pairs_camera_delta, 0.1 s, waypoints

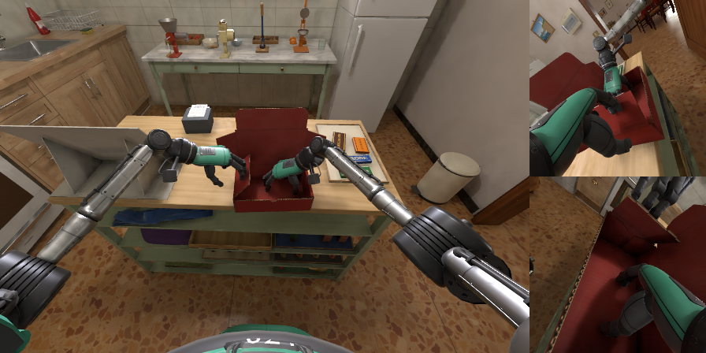R 59 47 717, 0 68 74, -98 -14 13, 79, tips 16 -1 124, 23 95 126, 6 93 124, -10 41 65, -21 39 59. L -102 8 616, 27 60 75, -92 38 3, 52, tips 15 -12 124, 23 -77 125, 6 -82 126, -10 -40 66, -21 -40 59. Base. Head 2 45. Camera 1395, 0 -68 -73

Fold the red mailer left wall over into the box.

R: position x=+3 y=+14 z=+9 rotation rx=-1.1 ry=+0.3 rz=-1.1 grip=-2 thumb thumb_x=+0 thumb_y=+2 thumb_z=+1 index index_x=+1 index_y=-2 index_z=+0 middle middle_x=+1 middle_y=+1 middle_z=+1 ring ring_x=+0 ring_y=+0 ring_z=-1 little little_x=+1 little_y=+0 little_z=-1 | L: position x=+22 y=+6 z=+17 rotation rx=-0.2 ry=-0.2 rz=+0.4 grip=+2 thumb thumb_x=+0 thumb_y=+0 thumb_z=-1 index index_x=+1 index_y=-6 index_z=+0 middle middle_x=+0 middle_y=+0 middle_z=-1 ring ring_x=+0 ring_y=-1 ring_z=+0 little little_x=+0 little_y=+0 little_z=+0 | base forward=+0 left=-1 turn_left=+0.0 | head pan=-0.2 tilt=+0.0
